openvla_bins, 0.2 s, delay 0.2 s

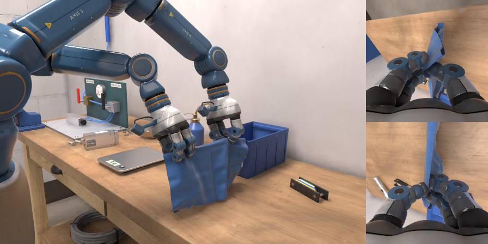R 128 46 834, 24 97 1, -63 14 76, 0, tips 0 -8 110, 16 8 113, -16 8 113. L -7 76 714, 41 91 -6, -55 29 78, 0, tips 0 7 111, 17 -6 114, -18 -7 114. Camera 385, 0 -97 -23

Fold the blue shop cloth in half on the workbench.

118 131 139 126 128 130 1 128 128 128 128 128 128 128 128 128 118 131 139 126 126 131 0 128 128 128 128 128 128 128 128 128
